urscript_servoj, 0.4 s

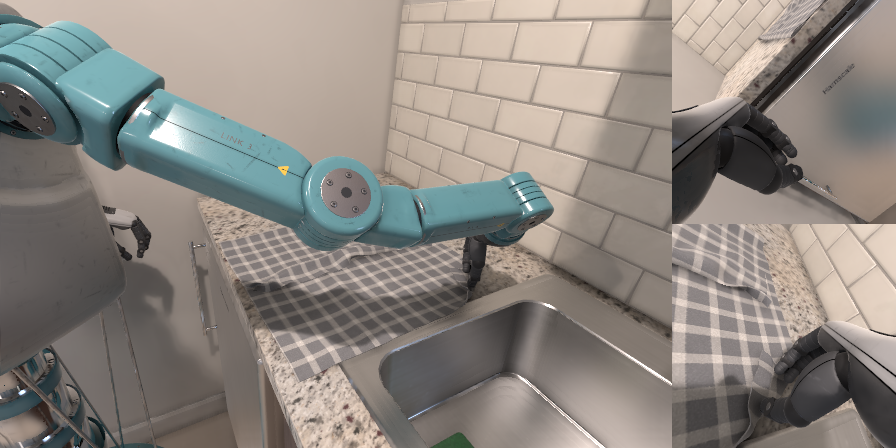R joints 27 61 16 38 74 -70 -61, 392 -710 932, -1 0 -100, 100 8 -1, 32, tips 15 24 124, 21 70 125, 4 70 125. L joints 1 27 -45 126 12 -56 6, 308 31 855, 12 -13 -98, -66 73 -18, 10, tips 15 -34 124, 21 -59 125, 4 -60 125. Torso joints 370. Camera -243 -619 1324, 85 25 -46, 30 -95 5
servoj([0.4629, 1.0602, 0.2714, 0.6620, 1.2967, -1.2183, -1.0615]) # right
rq_move(171) # right
set_thumb([0.015, 0.024, 0.124]) # right
set_index([0.021, 0.070, 0.125]) # right
set_middle([0.004, 0.070, 0.125]) # right
servoj([0.0248, 0.4737, -0.7856, 2.2005, 0.2179, -0.9835, 0.1039]) # left
rq_move(229) # left
set_thumb([0.015, -0.034, 0.124]) # left
set_index([0.021, -0.059, 0.125]) # left
set_middle([0.004, -0.060, 0.125]) # left
set_torso([0.370])

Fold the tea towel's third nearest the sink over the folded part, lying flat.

servoj([0.4564, 1.0569, 0.2748, 0.6644, 1.2975, -1.2149, -1.0633]) # right
rq_move(170) # right
set_thumb([0.015, 0.023, 0.124]) # right
set_index([0.021, 0.071, 0.125]) # right
set_middle([0.004, 0.071, 0.125]) # right
